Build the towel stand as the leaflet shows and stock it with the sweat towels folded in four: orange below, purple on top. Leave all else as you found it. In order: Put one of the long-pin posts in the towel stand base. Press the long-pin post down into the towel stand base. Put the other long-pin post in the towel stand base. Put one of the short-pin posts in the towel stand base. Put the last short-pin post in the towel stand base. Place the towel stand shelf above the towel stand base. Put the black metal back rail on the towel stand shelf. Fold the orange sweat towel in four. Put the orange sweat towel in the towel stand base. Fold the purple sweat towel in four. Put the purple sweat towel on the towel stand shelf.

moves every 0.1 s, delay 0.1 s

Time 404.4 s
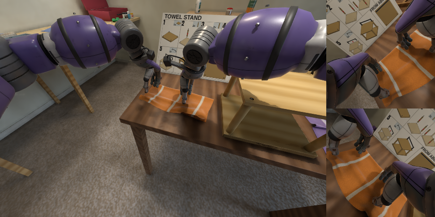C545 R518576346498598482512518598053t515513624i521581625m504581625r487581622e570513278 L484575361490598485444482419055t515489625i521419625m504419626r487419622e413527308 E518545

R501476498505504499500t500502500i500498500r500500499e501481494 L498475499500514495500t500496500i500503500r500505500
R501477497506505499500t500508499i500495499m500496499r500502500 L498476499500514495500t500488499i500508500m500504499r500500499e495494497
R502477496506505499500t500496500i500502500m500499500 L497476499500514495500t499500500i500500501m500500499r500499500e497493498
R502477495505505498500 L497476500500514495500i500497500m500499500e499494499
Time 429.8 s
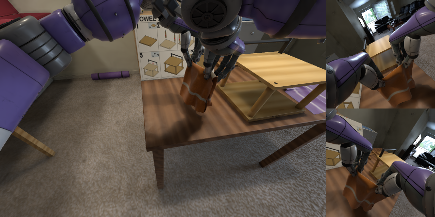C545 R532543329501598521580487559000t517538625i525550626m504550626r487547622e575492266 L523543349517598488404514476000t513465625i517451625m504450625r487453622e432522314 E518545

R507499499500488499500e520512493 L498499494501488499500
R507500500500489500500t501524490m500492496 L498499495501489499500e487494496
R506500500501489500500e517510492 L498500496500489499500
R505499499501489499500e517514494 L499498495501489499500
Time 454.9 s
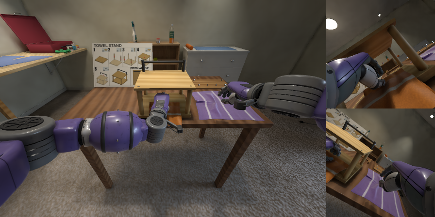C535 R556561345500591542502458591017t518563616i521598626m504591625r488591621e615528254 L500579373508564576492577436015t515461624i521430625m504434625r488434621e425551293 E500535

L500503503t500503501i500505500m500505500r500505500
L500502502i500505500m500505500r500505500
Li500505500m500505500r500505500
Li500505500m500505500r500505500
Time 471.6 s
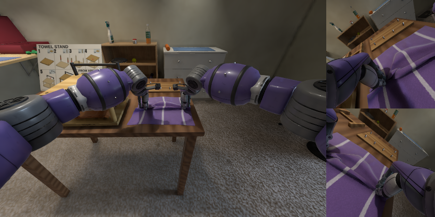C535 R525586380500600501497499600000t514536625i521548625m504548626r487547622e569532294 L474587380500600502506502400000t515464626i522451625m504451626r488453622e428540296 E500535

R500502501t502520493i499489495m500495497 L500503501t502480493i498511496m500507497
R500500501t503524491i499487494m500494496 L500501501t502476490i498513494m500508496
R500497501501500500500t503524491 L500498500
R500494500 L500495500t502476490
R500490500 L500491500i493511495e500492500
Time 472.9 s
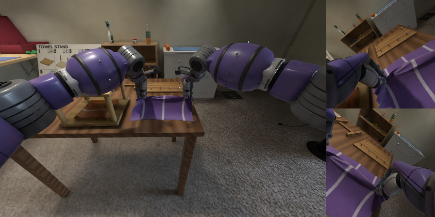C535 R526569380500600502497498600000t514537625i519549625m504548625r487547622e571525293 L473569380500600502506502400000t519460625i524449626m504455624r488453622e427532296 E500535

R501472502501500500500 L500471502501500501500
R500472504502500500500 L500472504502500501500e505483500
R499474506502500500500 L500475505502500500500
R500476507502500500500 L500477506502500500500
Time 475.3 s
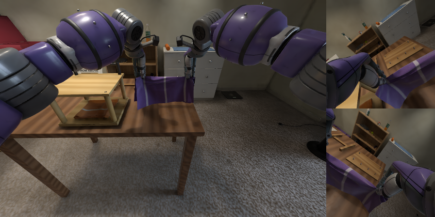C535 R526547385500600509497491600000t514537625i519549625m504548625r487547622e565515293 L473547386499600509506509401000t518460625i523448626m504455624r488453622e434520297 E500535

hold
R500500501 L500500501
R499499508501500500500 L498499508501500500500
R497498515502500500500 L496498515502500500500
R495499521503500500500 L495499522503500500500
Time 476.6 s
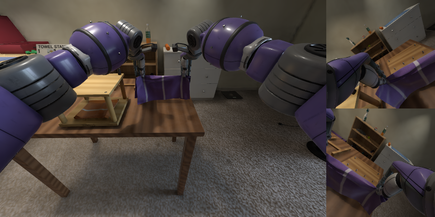C535 R523550396500598520497480598000t514537625i519549625m504548625r487547622e554519296 L470551396498598519506520402000t518460625i523448626m504455624r488453622e441523298 E500535

R500511473504500501500 L501510471504500500500e459507491
R500511471504500501500 L500512470504500500500
R500513470504500501500 L500513471504500500500
R499515471504500500500e526502489 L500515472504500500500
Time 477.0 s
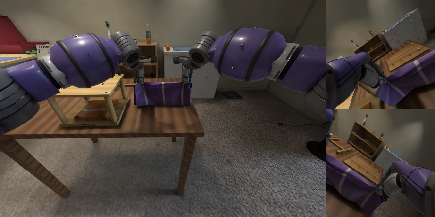C535 R523555385499596527498473596000t514537625i519549625m504548625r487547622e572519292 L471555385498596527506527404000t518460625i523448626m504455624r488453622e423526295 E500535

R499516474504499500500 L499515474504500500500
R500510484 L499510483
hold
hold
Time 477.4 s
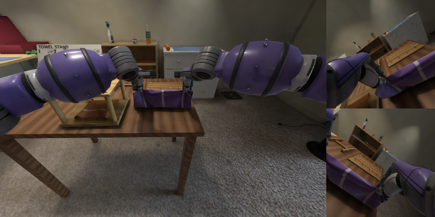C535 R523560376499595532497468595000t514537625i519549625m504548625r487547622e582520288 L470560376498595532506532405000t518460625i523448626m504455624r488453622e414531291 E500535

hold
hold
hold
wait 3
R500508490502500500500 L500509490502500500500
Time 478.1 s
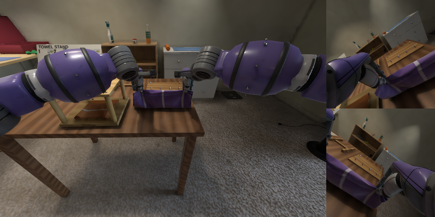C535 R523560376499595531497469595000t514537625i519549625m504548625r487547622e582520288 L470560376498595531506531405000t518460625i523448626m504455624r488453622e414531291 E500535

R500516480504500500500 L499517481504500501500
R500521476504500500500 L499523477505500501500
R501521477504500500500 L501522478505500500500e487511492
R501523479505500500500 L501524479504500500500e489511493
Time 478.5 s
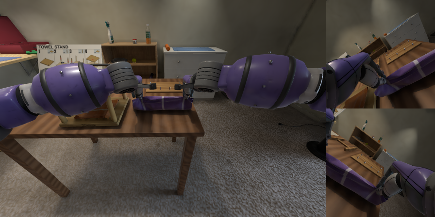C535 R523566369499593536497464593000t514537625i519549625m504548625r487547622e586524286 L470567369497593536506537407000t518460625i523448626m504455624r488453622e409535289 E500535

R501524480505500500500e510513494 L501523480504500500500e491513494
R500523482504500501500e508512496 L500523482504500500500e492514494
R499521483504500501500 L501521483504500500500
R499519484504500500500 L501519484504500501500
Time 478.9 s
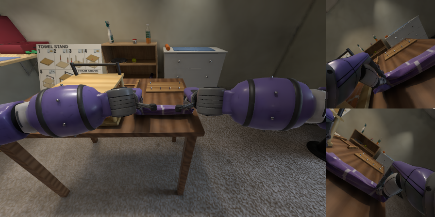C535 R523575360498590543497457590000t514537625i519549625m504548625r487547622e591529283 L470576361497591542506542410000t518460625i523448626m504455624r488453622e405539286 E500535

R500518485504500500500 L501516485505500501500
R500516487504500500500 L500515487504500501500
R500514489504500500500 L500514489503500500500
R500509492503500500500 L500510492503500500500
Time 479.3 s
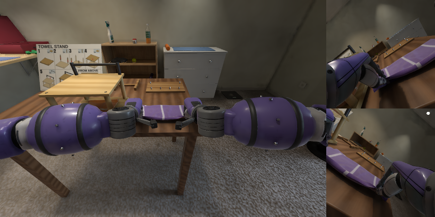C535 R523582355498588548497452588000t514537625i519549625m504548625r487547622e593535281 L471582355496588548505548413000t518460625i523448626m504455624r488453622e403545283 E500535

R501506494 L500507493
R500503496 L500503496
hold
R500500500
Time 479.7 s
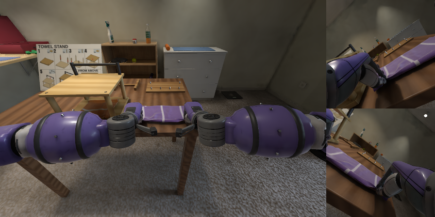C535 R523584352498587550497450587000t514537625i519549625m504548625r487547622e594538281 L471585353496587550506550414000t518460625i523448626m504455624r488453622e402547282 E500535

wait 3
R500499500t503519493i501489496m501497498r500503500 L500499500t499483493i497513495m501500499r499498500
R500498500t502504498i502505501m500511501r499511501 L500498500t498499498i498497500m500487502r499489501
R500497499t501485500i501520502m500524501r498527501 L500496499t497518500i499481500m499469504r499471502
R500497498t501478500i500528500m500526500r499527500 L500496498t497524500i499477500m500470501r500470501
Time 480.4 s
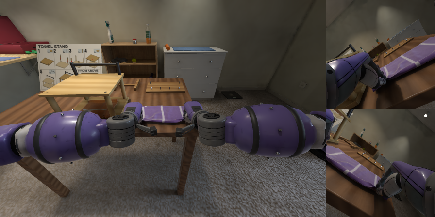C535 R523584352498587550497450587000t514538624i521552626m504554625r487554622e594537281 L471584353496587550506550414000t517462624i522448626m504448625r487446623e402547282 E500535

R500496498t500478500i500524498r501518499 L500496498t499523500i499477498r501481499
R500496498t500489499i500512498m500510499r502508499e500495500 L500496498t500511500r501494498
R500496497t500497500m500504500e500495500 L499496498t500503500
R500496496e501497499 L499496497
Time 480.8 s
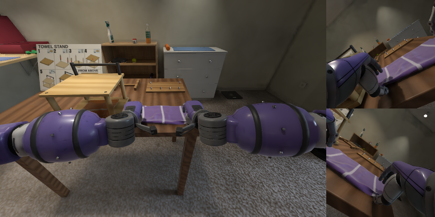C535 R523582351498587550497450587047t515516624i521578625m504577625r487578622e594536280 L471583352496587550506550414048t515485624i521422625m504422625r488422622e402547282 E500535

R500497496e501498499 L500496496
R500497496 L500496496
R500495495499500500500 L500495495499500500500
R500493495498500500500 L500493496498500500500
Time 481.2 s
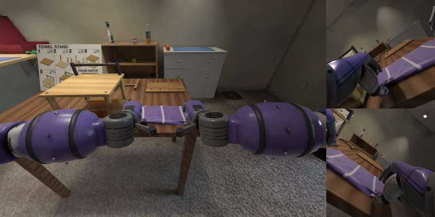C535 R523580349498587549497451587048t515515625i521578625m504578625r488578622e595535280 L470581350496587549506550413048t515485624i521421625m504422625r488422622e401546282 E500535

R500490497497500500500 L500489497497500500500e499489501
R500486499496500500500 L499486498495500500500
R500481502493500500500 L499482501493500499500
R500479504491500499500 L500480503491500499500
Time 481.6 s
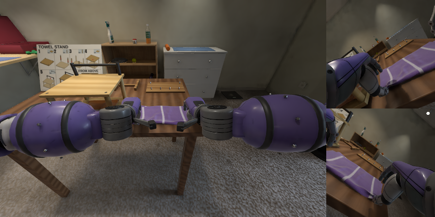C535 R523575349498590543497456590048t515516625i521578625m504578625r488578622e595531280 L470576349497590543506543410048t515485624i521421625m504422625r488422622e401541282 E500535

R499477506491500499500 L501478506491500499500
R499478507491500500500e493479503 L501478507491500500500
R499481508491500500500 L500481507492500500500
R500485507492500500500 L500484506493500499500
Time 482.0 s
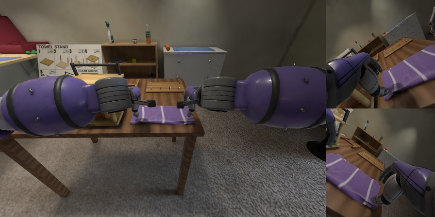C535 R523567351499594533497467594048t515516625i521578625m504578625r488578622e594525280 L470568351497594533506533406048t515485625i521421625m504422625r488422622e402536284 E500535

R500490505495500500500 L499489505495500499500
R500493503497500500500 L499494504496500500500
R500497502 L500497502
hold
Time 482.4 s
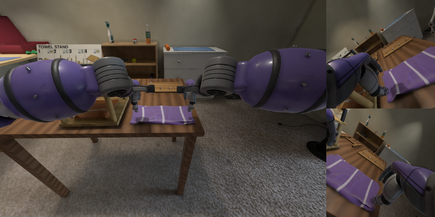C535 R523563352499597526497474597048t515516625i521578625m504578625r488578622e592521281 L470564352498597526506526404048t515485625i521421625m504422625r488422622e404533285 E500535

L500500500
hold
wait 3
B500497503
B501493507
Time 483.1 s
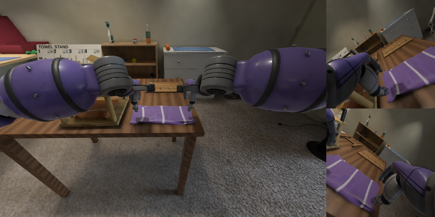C535 R523563353499597526497474597048t515516625i521578625m504578625r488578622e592520281 L470564352498597526506526404048t515485625i521421625m504422625r488422622e404533285 E500535

R501500500 B502489510
B502486513
B502483516
B503480519
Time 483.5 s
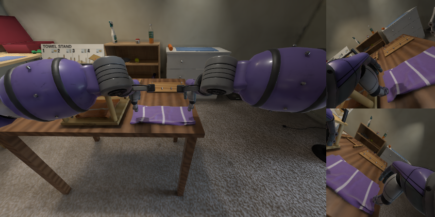C535 R523563353499597526497474597048t515516625i521578625m504578625r488578622e592520280 L470564352498597526506526404048t515485625i521421625m504422625r488422622e404533286 E500535

B504477522
B504474525
B505471528
B505468529
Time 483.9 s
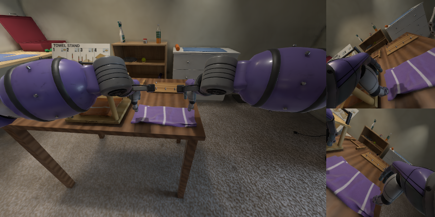C535 R523563353499597526497474597048t515516625i521578625m504578625r488578622e592520281 L470564352498597526506526404048t515485624i521421625m504422625r488422622e404533285 E500535

B505466531
B506465533
B506463535
B507462537
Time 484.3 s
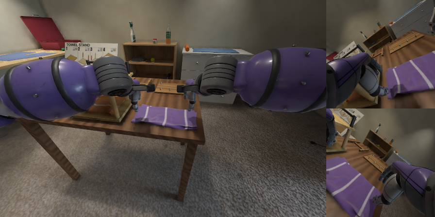C535 R523563353499597526497474597048t515516625i521578625m504578625r488578622e591520280 L470564352498597526506526404048t515485625i521421625m504422625r488422622e403533286 E500535

B507461537
B507461537
B506460538
B506460537
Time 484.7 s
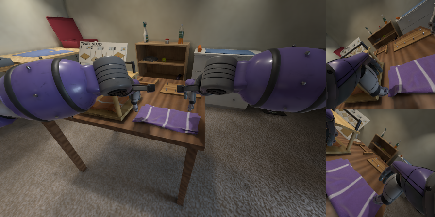C535 R523563353499597526497474597048t515516625i521578625m504578625r488578622e591520280 L470564352498597526506526404048t515485625i521421625m504422625r488422622e403533286 E500535

B507461537
B507461537
B506462536
B506464534
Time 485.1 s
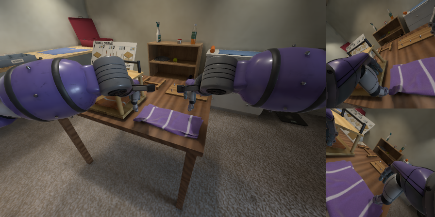C535 R523563353499597526497474597048t515516625i521578625m504578625r488578622e591520279 L470564352498597526506526404048t515485625i521421625m504422625r488422622e403533286 E500535

B506465533
B505468531
B505470528
B504472526
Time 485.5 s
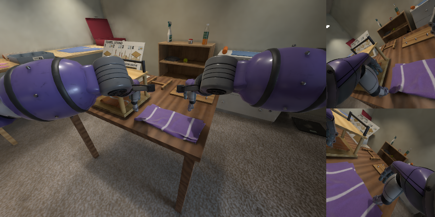C535 R523563353499597526497474597048t515516625i521578625m504578625r488578622e591520280 L470564352498597526506526404048t515485624i521421625m504422625r488422622e403533286 E500535

B504475524
B503478521
B503481518
B503484515
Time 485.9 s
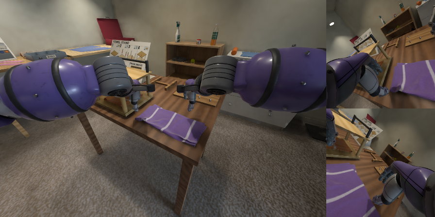C535 R523563353499597526497474597048t515516625i521578625m504578625r488578622e591520280 L470564352498597526506526404048t515485625i521421625m504422625r488422622e404533286 E500535

B502487512
B501491508
B501494505
hold
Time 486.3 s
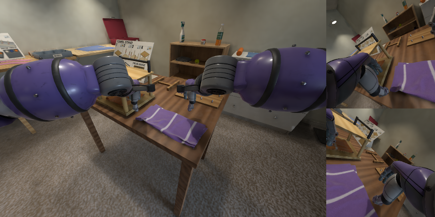C535 R523563353499597526497474597048t515516625i521578625m504578625r488578622e592520281 L470564352498597526506526404048t515485624i521421625m504422625r488422622e404533285 E500535

hold
hold
hold
hold
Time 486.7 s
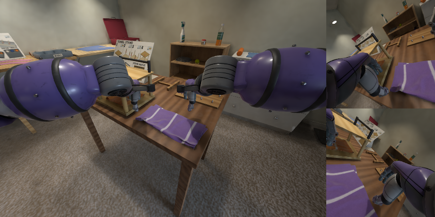C535 R523563353499597526497474597048t515516625i521578625m504578625r488578622e592520281 L470564352498597526506526404048t515485625i521421625m504422625r488422622e404533285 E500535

R500501503499498500500 L502499496
R500501506498496501500 L505499492499498499500
R500501508497491501500 L508500490497495498500
R500501509497487501500 L510501490497493498500
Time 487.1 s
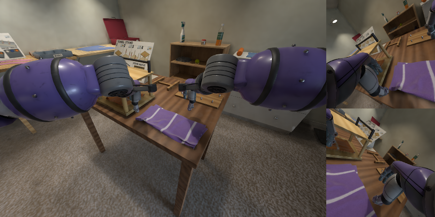C535 R523564354497597524493476597048t515516625i521578625m504578625r488578622e592521281 L472563350498597525509525403048t515485625i521421625m504422625r488422622e404533286 E500535

R500502509497485501500 L511501490497491498500
R499502509496484501500 L512501490497491498500
R498501509496484501500 L512501491496491498500
R497501509496484501500 L512502492497491497500
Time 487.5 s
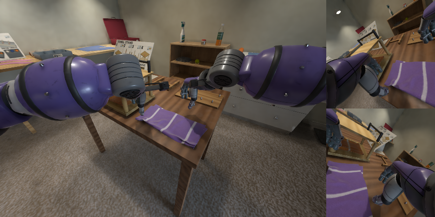C535 R523564358492598517472481594048t515516625i521578625m504578625r488578622e593522280 L476564346499598520521520404048t515485625i521421625m504422625r488422622e410533289 E500535

R496502508497484501500e496501503 L512502493498491497500
R495502507497484501500 L512502493498492497500
R495503507496484501500 L513503494498492497500
R494505507496484501500 L513506495498492496500
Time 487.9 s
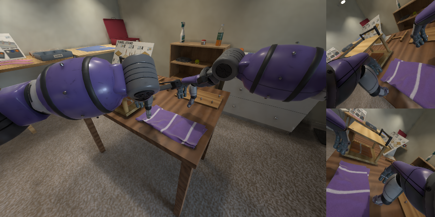C535 R520566361487599508448487585048t515516625i521578625m504578625r488578622e590524283 L482566342501599516536515408048t515485624i521421625m504422625r488422622e418534293 E500535

R493505506496483501500 L513506496498493496500
R494506504496482501500 L512506496499493496500e512496505
R493507503496482501500 L513507498499492496500e512490505
R493508502496483501500 L513508499500492496500e513490505
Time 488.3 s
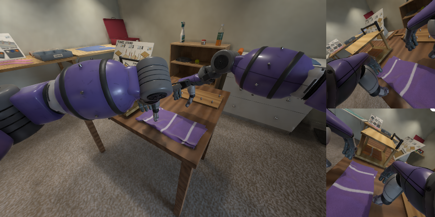C535 R518568363484599499431490572048t515516625i521578625m504578625r488578622e586528286 L487568341505599515545511411048t515485625i521421625m504422625r488422622e422534295 E500535

R492509502496484500500 L513509501500492496500e514491504
R492511501496485500500 L513510501499492496500e516492504
R491513499498486499500 L513512502499491497500e518494504
R492517498498488499500 L513517503499490498500e519501505
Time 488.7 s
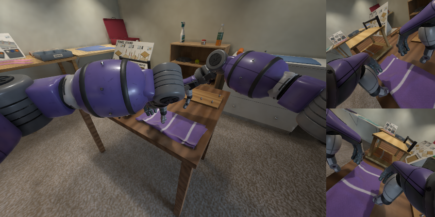C535 R514573363486598489415493552048t515516625i521578625m504578625r488578622e575533292 L494573341509599515558507419048t515485625i521421625m504422625r488422622e430530297 E500535

R493521498499491499500 L511520504499491498500e518508504
R495524498499493499500 L508523505499493499500e514513503
R497520498500495499500 L506520504500495499500e511511502
R498516497500496499500 L505516502500497500500
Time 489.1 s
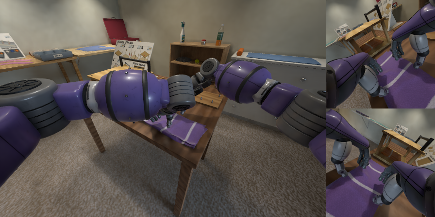C535 R512581362488598486410495543048t515516625i521578625m504578625r488578622e571536294 L497581343509599514566505425048t515485624i521421625m504422625r488422622e436532298 E500535

R499507499 L503507501500498500500
L501503500
hold
hold
R500500500
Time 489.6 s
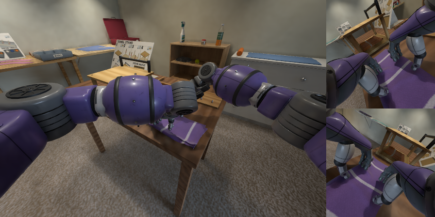C535 R511583362489598486409495541048t515516625i521578625m504578625r488578622e569538294 L498583343509599514568505427048t515485624i521421625m504422625r488422622e438535298 E500535

hold
R501502500 L500502500
R501505499 L500505500
R501507499 L501507500
R500507500 L501507500
R500506500 L500506500
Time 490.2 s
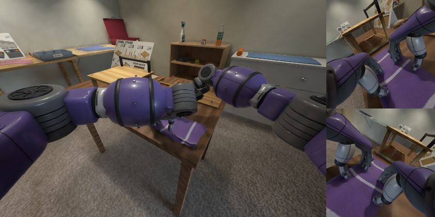C535 R512585361489598486409495541048t515516625i521578625m504578625r488578622e570540294 L498585343509599514568505427048t515485624i521421625m504422625r488422622e439536298 E500535

R500506500 L500506500
L500504500
R500504500
hold
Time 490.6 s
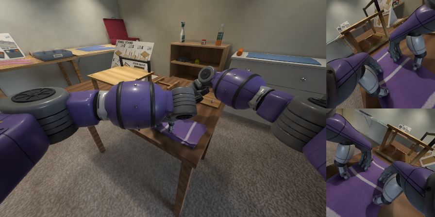C535 R512587362489598486409495541048t515516625i521578625m504578625r488578622e570540294 L498587343509599515568505427048t515484624i521421625m504422625r488422622e439537298 E500535

hold
Rt500506500i500496501m500495500r500495500 Lt500494500i500505500m500505500r500505500
hold
Ri500495500m500495500r500495500 Lm500505500r500505500
Rt500505500i500494500m500495500r500495500 Lt500495500i500504500m500505500r500506500
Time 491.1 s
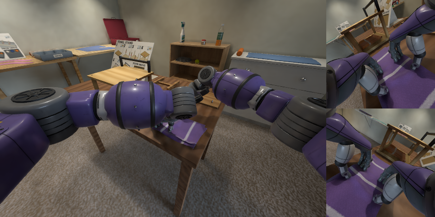C535 R512587362489598486409496541041t515518625i521575626m504574625r488574622e569540294 L498587343509599514568504427040t515481625i521426625m504426625r488426622e439537298 E500535

Rt500505500i500494500m500495500r500495500 Li500504500m500505500r500506500
Rt499505500i500495500m500495500r500495500 Lt499495500i500504500m500505500r500506500
Rt499505500i500494500m500495500r500495500 Lt499495500i500504500m500505500r500506500
Rt499506500i500494500m500495500r500495500 Lt499495500i500504500m500505500r500506500
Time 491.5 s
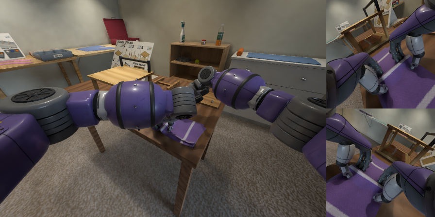C535 R512587362489598486409496541030t516522625i521567626m504568626r488568622e569540294 L498587343509599514568504427030t515476625i521431625m504433625r488434622e439537298 E500535

Rt499506500i500494500m500495500r500495500 Lt500495500i500504500m500505500r500506499
Rt500507500i500494500m500495500r500494500 Lt500494500i500504500m500505500r500506499
Rt500507500i500494500m500494500r500494500 Lt500494500i500504500m500505500r500506500
Rt500507500i500494500m500494500r500494500 Lt499494500i500504501m500505500
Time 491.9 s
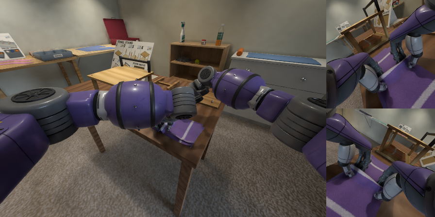C535 R512587362489598486409495541018t516528625i521560626m504563626r488562622e570540294 L498587343509599515568505427020t516471625i521435625m504438625r488440621e439537298 E500535

Rt499507500i500493500m500494500r500494500 Lt499494500i500504501m500505500r500505500
Rt499507499i500493499m500494499r500494500 Lt500494500i500506500m500505500r500506500
Rt499507499i500493499m500494500r500494500 L500503500t500494499i500508499m500506499
Rt500507499i500494499m500495500r500494500 Lt500493499i500507499m500505499r500505500
